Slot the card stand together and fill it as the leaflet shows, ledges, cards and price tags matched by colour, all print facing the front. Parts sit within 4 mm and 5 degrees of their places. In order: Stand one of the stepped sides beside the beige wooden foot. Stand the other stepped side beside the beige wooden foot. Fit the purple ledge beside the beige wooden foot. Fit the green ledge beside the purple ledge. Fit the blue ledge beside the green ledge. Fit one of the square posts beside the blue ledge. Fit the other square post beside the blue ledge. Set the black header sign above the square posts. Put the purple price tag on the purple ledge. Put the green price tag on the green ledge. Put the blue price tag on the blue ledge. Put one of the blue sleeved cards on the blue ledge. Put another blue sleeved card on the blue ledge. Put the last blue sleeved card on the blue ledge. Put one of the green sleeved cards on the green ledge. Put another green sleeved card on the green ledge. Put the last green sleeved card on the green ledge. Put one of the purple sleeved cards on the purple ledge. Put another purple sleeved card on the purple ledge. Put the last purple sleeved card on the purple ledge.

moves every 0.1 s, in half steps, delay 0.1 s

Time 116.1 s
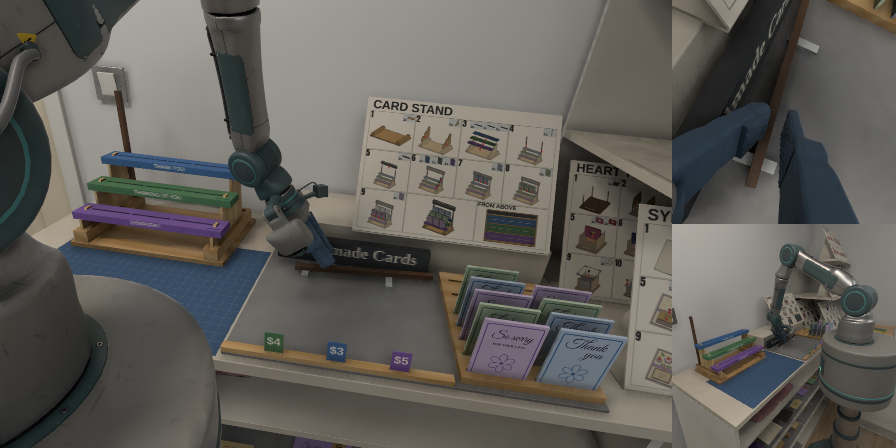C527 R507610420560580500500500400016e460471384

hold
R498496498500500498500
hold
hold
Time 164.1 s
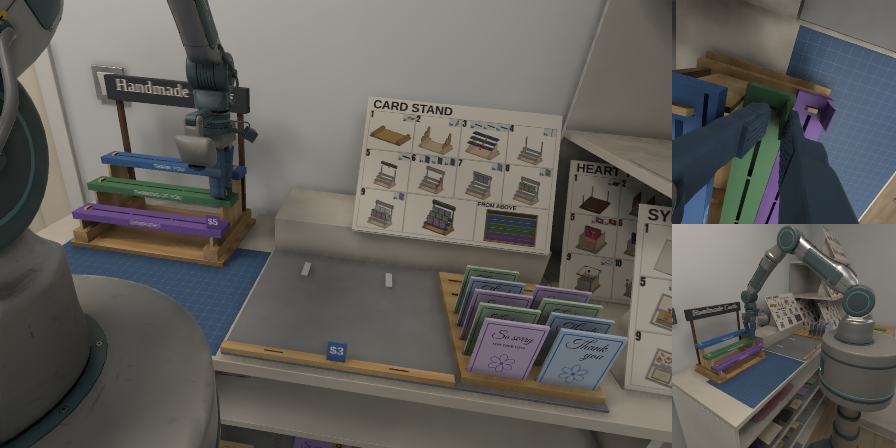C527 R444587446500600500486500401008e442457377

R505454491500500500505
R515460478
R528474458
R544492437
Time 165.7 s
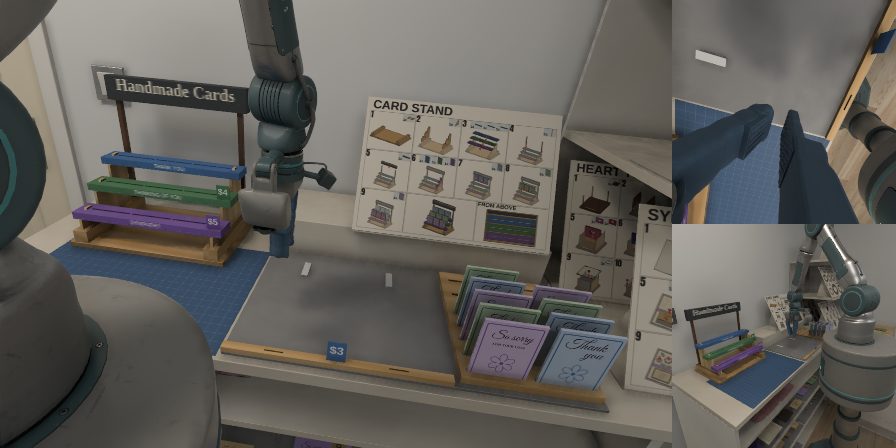C527 R486590389499600501487501401013e467439354

R561520415
R563520415
R560524419
R550526426498498498500
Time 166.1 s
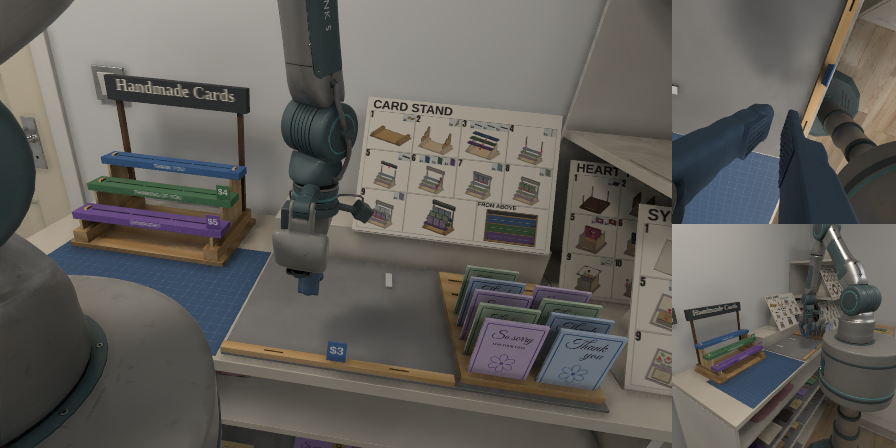C527 R500595371499600501486501401013e479440347

R540530438
R530532456
R518530471500500498500
R506522487
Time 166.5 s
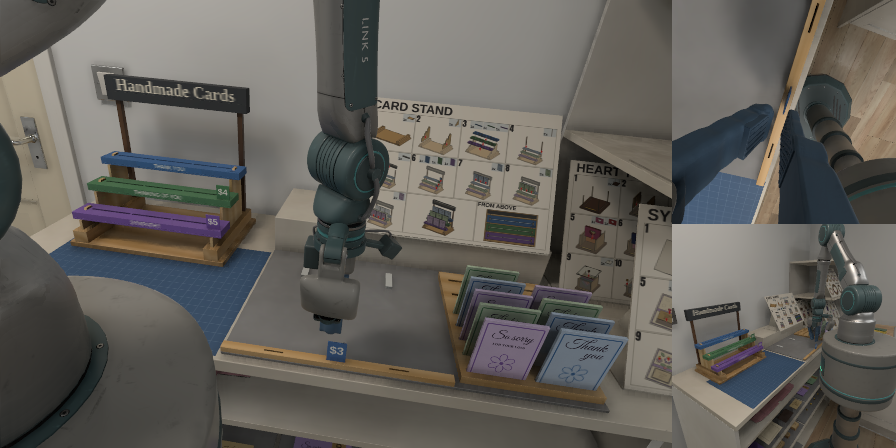C527 R508602359499600500487500401013e491445344

R501514494
hold
hold
hold
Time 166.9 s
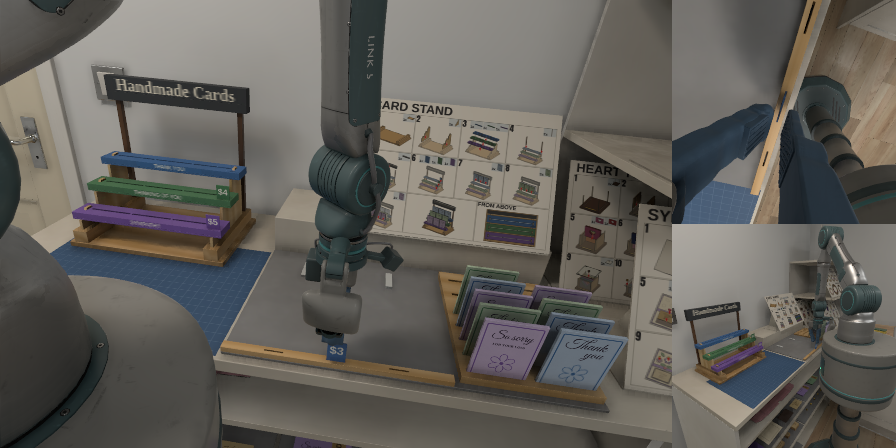C527 R509605359500600500487500401013e494448345

hold
R498508500
R498520500
R498532498
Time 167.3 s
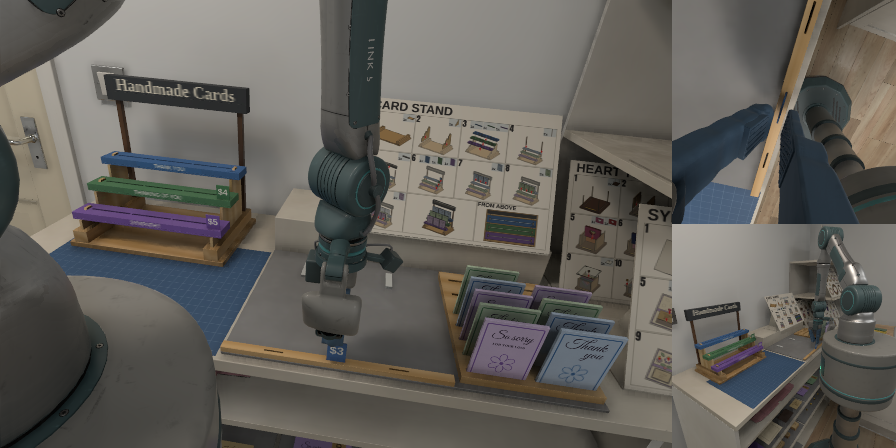C527 R509607359500600500487500401013e494448346

R498538498
R498532498
R498520498
R498508498
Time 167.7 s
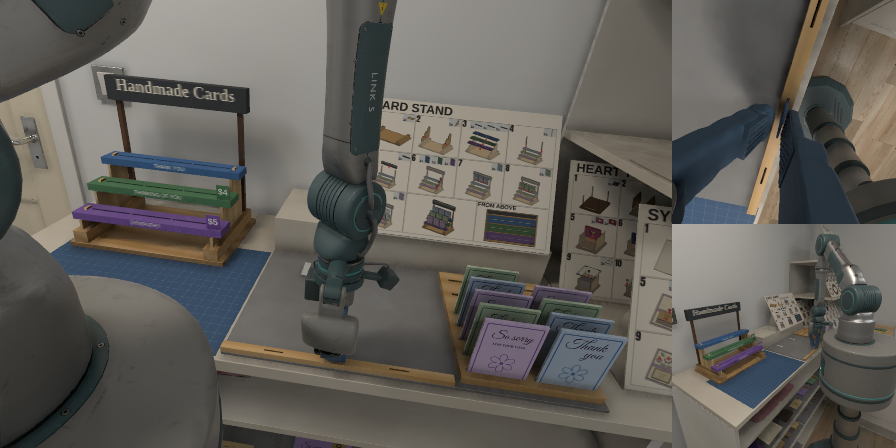C527 R509614359500600500487500401013e498455350

hold
hold
R498498498500500500487
hold
R500498498
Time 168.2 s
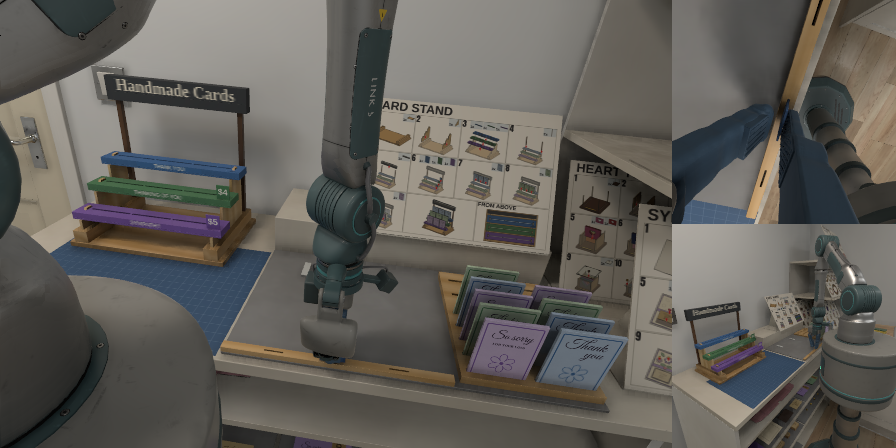C527 R509615359500600500487500401008e499456350

hold
hold
hold
R499490496
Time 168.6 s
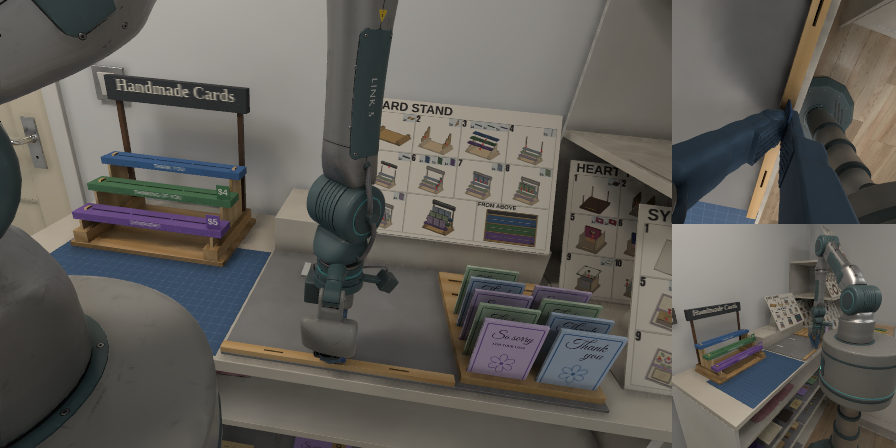C527 R509615359500600500487500401001e499456350

R499480496
R498464496
R496452501
R488448514
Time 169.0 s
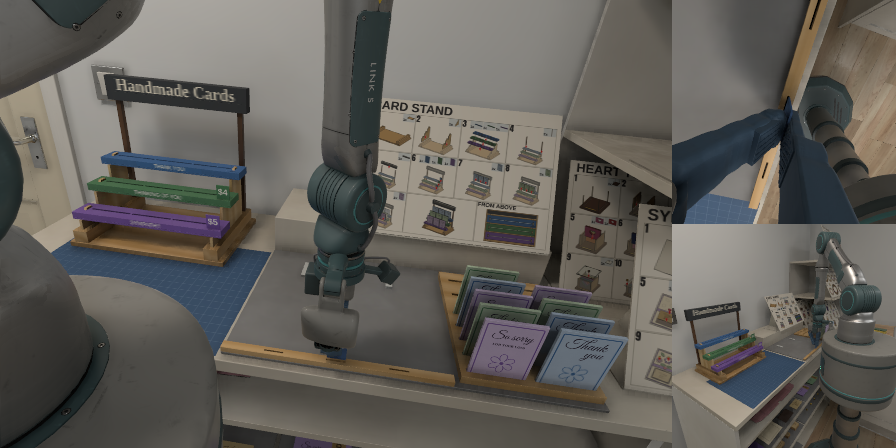C527 R509610359500600500487500401001e497453349

R476450533
R463454557500500500500
R453456575502500500500
R448460581
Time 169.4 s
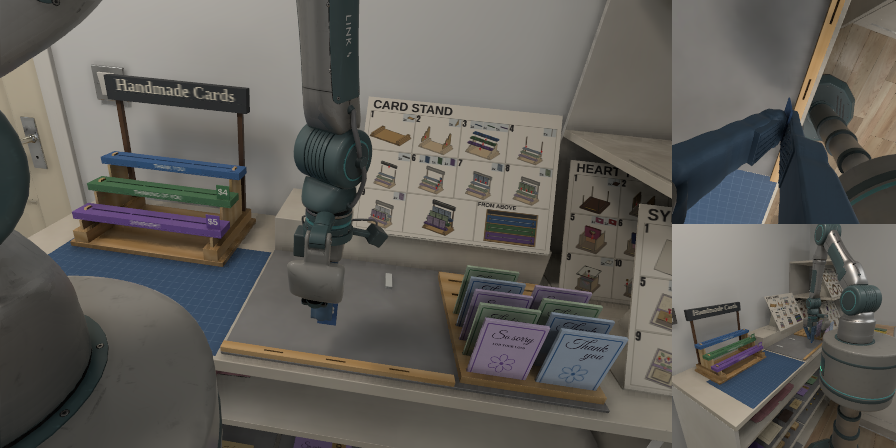C527 R503600369501600500487500401001e486445348

R446464584
R447466586504500501500
R447464588
R445464588
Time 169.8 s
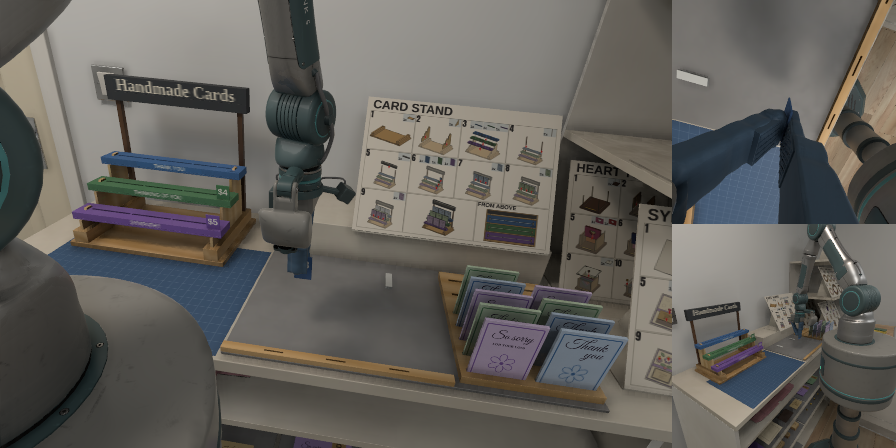C527 R492592388501600501487501401001e473441353

R443468588
R443468586504500501500
R442468584
R442468582
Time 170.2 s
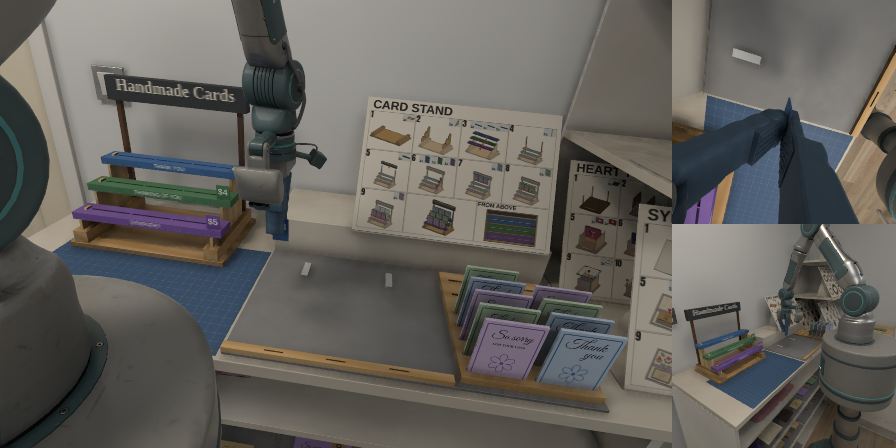C527 R480585407501600502487502401001e462440357

R443468584502500502500
R443468586504500501500
R445470586
R443470586
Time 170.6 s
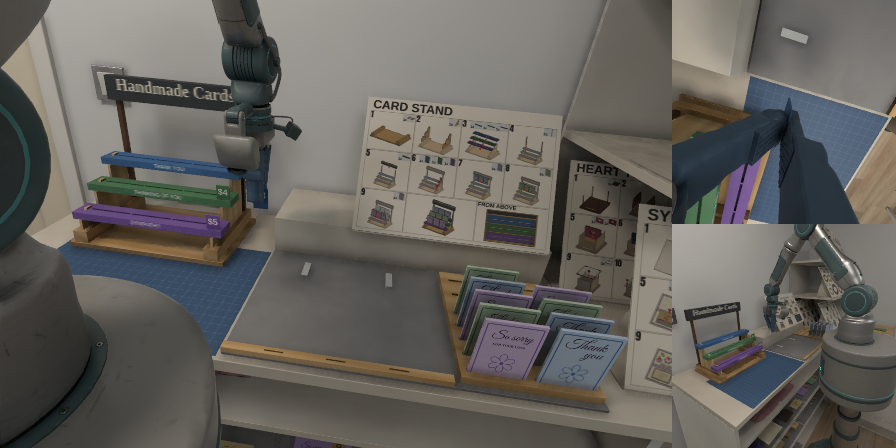C527 R467578426501600503487504401001e454442361

R441468587
R443466586504500499500
R447466584
R452470577
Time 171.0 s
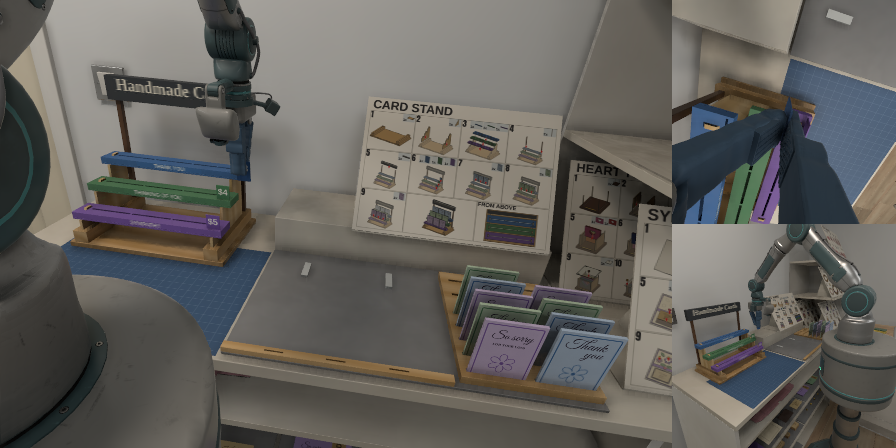C527 R456573443501600504487504401001e448447368

R457480566
R467498551504500501500
R477510535
R488514516
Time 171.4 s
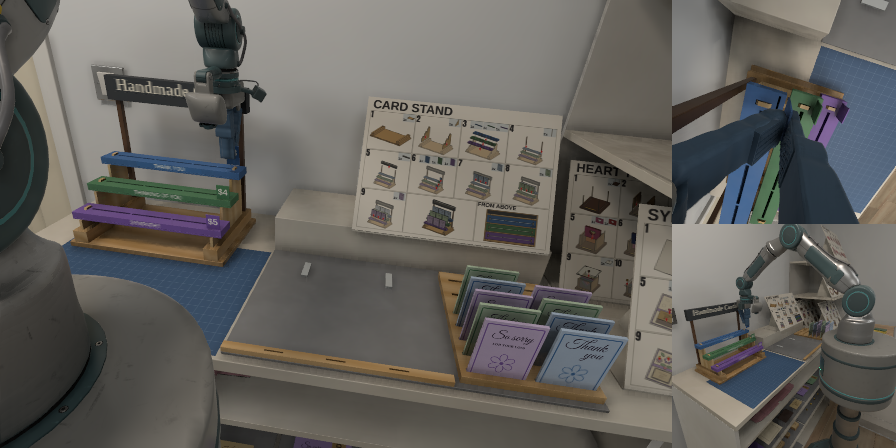C527 R447569459501600505486505401001e443453375

R496514503
hold
R499500496
hold
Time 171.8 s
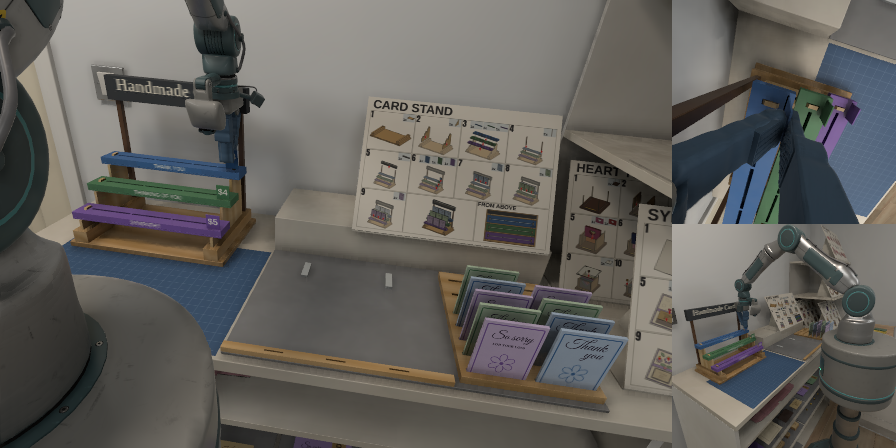C527 R446572461501600506487506401001e443456377

hold
R498500498
R498504498
R498508498
R500506498
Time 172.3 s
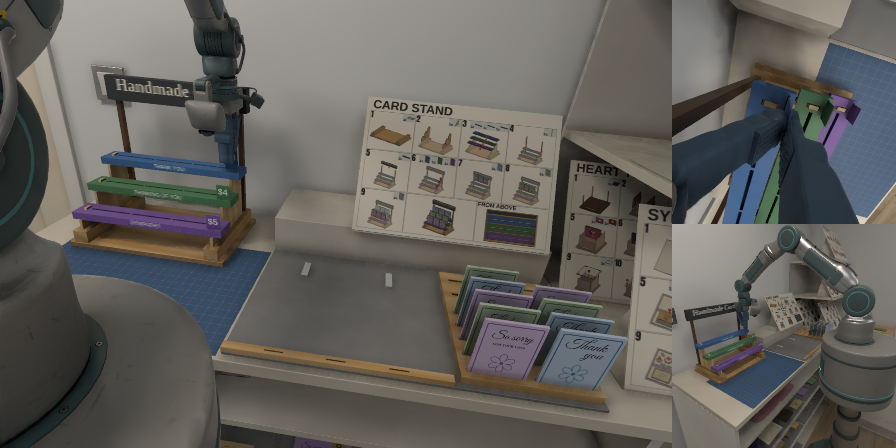C527 R446573461501600506487506401001e443456377

R500504498
R500504498
R498506498
R498506498
